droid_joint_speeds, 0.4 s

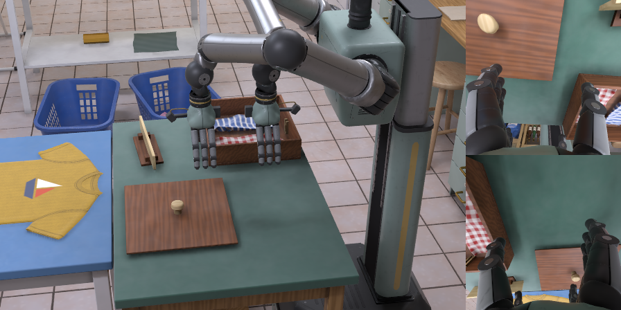R joints 124 -12 -99 100 -66 29 115, 350 160 133, 0 1 -100, -2 100 1, 126, tips 0 -75 145, 23 75 147, 0 74 146, -23 75 147. L joints 128 26 -124 103 -68 29 -106, 528 156 134, -1 0 -100, 2 -100 0, 126, tips 0 76 145, 23 -74 147, 0 -74 147, -23 -74 147. Torso joints 617. Base. Camera 657 1951 1191, -10 -85 -51, -99 12 -1

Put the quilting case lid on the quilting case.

[0.00, 0.02, 0.01, 0.03, 0.00, -0.01, 0.02, 0.00, 0.000, 0.000, 0.000, 0.000, 0.000, 0.000, 0.000, 0.000, 0.000, 0.000, 0.000, 0.000, 0.01, -0.01, 0.01, 0.02, -0.01, 0.00, 0.02, 0.00, 0.000, 0.000, 0.000, 0.000, 0.000, 0.000, 0.000, 0.000, 0.000, 0.000, 0.000, 0.000, 0.000, 0.106, 0.154, 0.001]
